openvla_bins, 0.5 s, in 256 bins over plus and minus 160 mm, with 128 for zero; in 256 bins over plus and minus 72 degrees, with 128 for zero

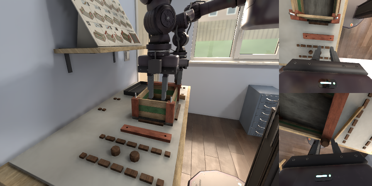R 207 -65 700, 3 94 34, -1 -34 94, 38. L 57 6 412, 2 94 35, 93 11 -36, 30. Camera 323, -3 -94 -34

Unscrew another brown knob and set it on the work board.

128 128 128 128 129 128 5 128 128 128 128 128 128 69
